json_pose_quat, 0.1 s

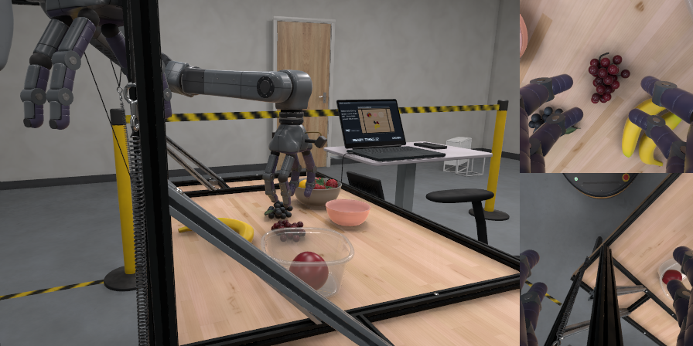R 451 31 348, 0 0 -100, 0 100 0, 151, tips 22 -87 176, 22 87 176, -22 87 176, -22 -87 176. L 513 528 115, 0 0 -100, -18 -98 0, 78, tips 22 49 176, 22 -48 176, -22 -39 176, -22 38 175. Camera 858 -335 374, -44 87 -22, 90 44 -1
{"right": {"position": [0.451, 0.031, 0.348], "rotation": [0.000, 0.000, -1.000, 0.000], "gripper": 0.151, "thumb": [0.022, -0.087, 0.176], "index": [0.022, 0.087, 0.176], "middle": [-0.022, 0.087, 0.176], "ring": [-0.022, -0.087, 0.176]}, "left": {"position": [0.513, 0.528, 0.115], "rotation": [0.002, 0.996, -0.089, 0.000], "gripper": 0.078, "thumb": [0.022, 0.049, 0.176], "index": [0.022, -0.048, 0.176], "middle": [-0.022, -0.039, 0.176], "ring": [-0.022, 0.038, 0.175]}}

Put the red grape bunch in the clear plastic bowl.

{"right": {"position": [0.452, 0.031, 0.348]}, "left": {"position": [0.514, 0.528, 0.110], "rotation": [0.002, 0.996, -0.085, 0.000], "gripper": 0.076, "thumb": [0.022, 0.047, 0.176], "middle": [-0.022, -0.048, 0.176], "ring": [-0.022, 0.047, 0.176]}}
